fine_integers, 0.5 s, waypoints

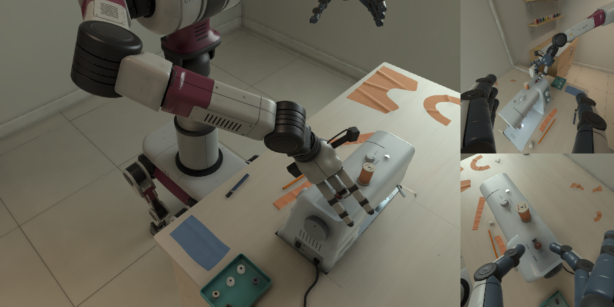R 654 -108 280, 32 53 -78, 86 -51 0, 40, tips 0 -30 145, 23 102 130, 0 28 147, -23 102 130. L 455 144 503, 56 -74 -38, -82 -55 -16, 126, tips 0 76 145, 23 -74 147, 0 -74 147, -23 -74 147. Camera 850 -638 885, -49 49 -71, 70 71 0
65378,-10822,28017,-23400,-13406,-8164,3988,0,-2953,14539,2303,10210,12960,0,2805,14695,-2303,10211,12959,45542,14385,50312,19797,-12036,14508,12610,0,7575,14485,2303,-7410,14652,0,-7410,14652,-2303,-7410,14652

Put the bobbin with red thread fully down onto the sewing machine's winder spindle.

62866,-14810,32364,-23373,-13426,-8112,7967,0,-4953,14539,2303,10274,12890,0,4805,14695,-2303,10274,12889,45550,14378,50309,19806,-12039,14508,12610,0,7575,14485,2303,-7410,14652,0,-7410,14652,-2303,-7410,14652
